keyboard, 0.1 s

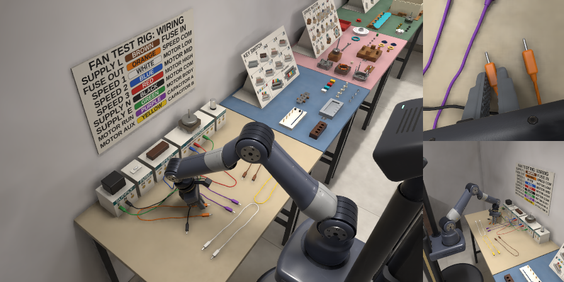R -41 1091 810, 37 93 4, 10 0 -99, 11. Base. Camera 1906, 0 68 73, 100 0 0

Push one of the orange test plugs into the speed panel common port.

> r3 w1 x11
